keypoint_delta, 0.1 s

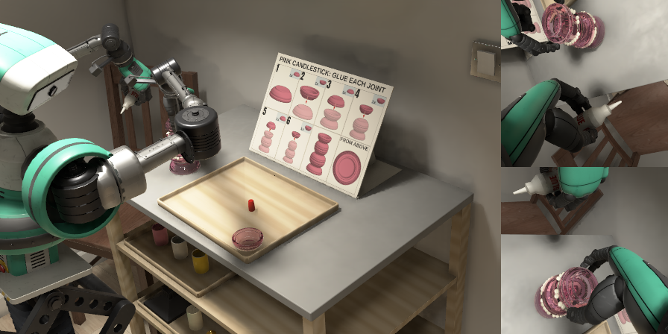R -286 833 1741, 0 100 0, 5 0 100, 67, tips 15 6 125, 24 88 126, 6 88 125, -10 42 56, -22 42 51. L -425 799 1869, -32 78 54, -81 -52 26, 26, tips 16 -24 124, 24 -65 125, 6 -64 125, -10 -43 56, -22 -42 51. Base. Camera 1821, -5 50 87, 100 9 0

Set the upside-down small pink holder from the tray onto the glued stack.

R500513499500501515498501486t501518499i499491500m500490499r500500500l501500500 L500500500512508496488492504t500480495i499510497m500508497r500500500l500500500 B500500500
